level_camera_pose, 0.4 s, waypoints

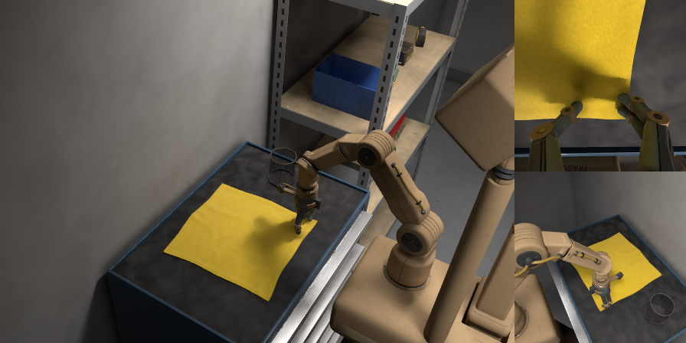R 175 1159 1130, 1 100 3, 46 -3 89, 45, tips 0 -30 122, 10 29 123, -10 29 123. Camera 1176, 2 65 76, 100 -4 0
R544790532501600503546497589045t500500500i500500500m500500500

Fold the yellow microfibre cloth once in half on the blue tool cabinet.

R544791532501600503546497589042t500503500i500498500m500498500
